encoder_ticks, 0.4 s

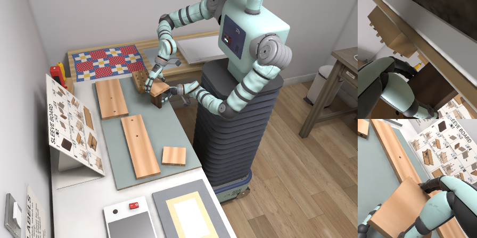R joints 47 45 -59 119 59 -85 81, 419 -75 995, -2 4 -100, 91 41 -1, 81, tips 13 -19 100, 18 90 103, 4 89 106. L joints 29 3 -80 78 -40 -80 35, 412 -81 917, 92 38 -8, -38 92 1, 64, tips 11 2 104, 17 -74 105, 3 -75 105. Torso joints 369. Base. Camera 746 980 1867, -29 -65 -70, -93 36 5
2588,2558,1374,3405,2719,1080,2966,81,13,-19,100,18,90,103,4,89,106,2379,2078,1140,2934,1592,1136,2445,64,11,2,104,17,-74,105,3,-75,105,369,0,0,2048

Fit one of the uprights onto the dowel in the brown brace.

2582,2555,1372,3403,2702,1087,2963,81,11,-7,103,17,74,107,4,78,106,2380,2078,1139,2933,1593,1137,2445,49,14,-37,99,17,-48,102,4,-61,102,369,0,0,2048
